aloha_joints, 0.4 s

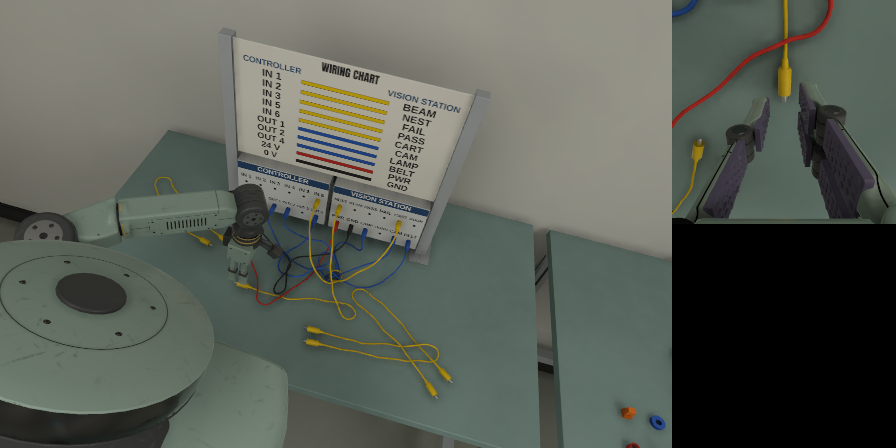R joints -69 107 81 127 75 92 33, 599 49 67, 1 12 -99, -100 2 -1, 24. Torso joints 612. Base. Camera -32 -233 1041, 66 8 -75, 24 -96 12
[-1.212, 1.870, 1.418, 2.216, 1.310, 1.605, 0.570, 0.20, 0.612, 0.000, 0.000, 0.000]

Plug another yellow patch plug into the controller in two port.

[-1.193, 1.867, 1.441, 2.224, 1.321, 1.599, 0.552, 0.20, 0.612, 0.000, 0.000, 0.000]
